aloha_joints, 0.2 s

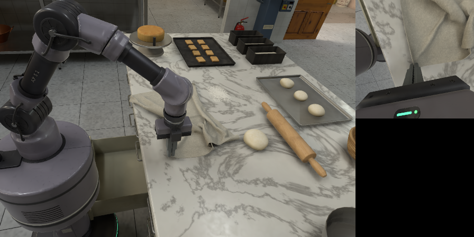R joints 108 26 98 -17 65 -126, -115 -445 911, 0 0 -100, 0 -100 0, 2. Torso joints 28. Camera -628 -283 1533, 72 -24 -65, -25 -97 9
[1.888, 0.462, 1.708, -0.303, 1.138, -2.202, 0.02, 0.028]

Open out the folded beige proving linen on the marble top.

[1.897, 0.436, 1.679, -0.328, 1.210, -2.234, 0.01, 0.028]
